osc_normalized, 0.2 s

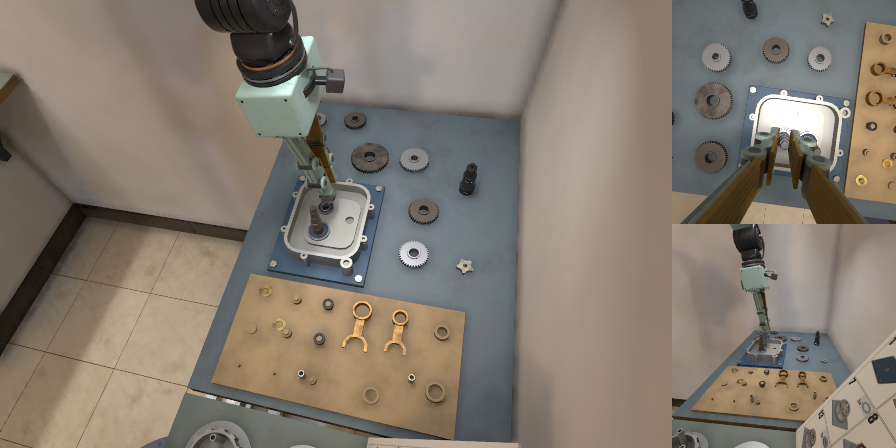R 659 -322 126, 0 -15 -99, -100 0 0, 15. Camera 213 -510 733, 50 20 -84, 23 -97 -10

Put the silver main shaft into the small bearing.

[0.006, 0.046, -0.041, 0.000, 0.000, 0.000, 0.92]
